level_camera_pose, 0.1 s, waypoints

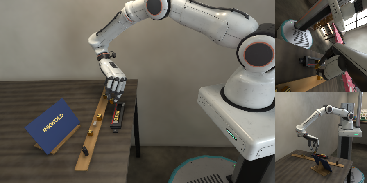R -156 582 810, -24 91 -35, 80 -2 -60, 6, tips 21 46 177, 23 83 179, 9 64 89, -15 61 80, -31 60 72. Camera 663, -3 56 83, 100 5 0
R461645452476591465580498440006t500500500i500500500m500500500r500500500l500500500

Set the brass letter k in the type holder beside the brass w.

R464646449489591460595498469000t501515495i502483494l501500500
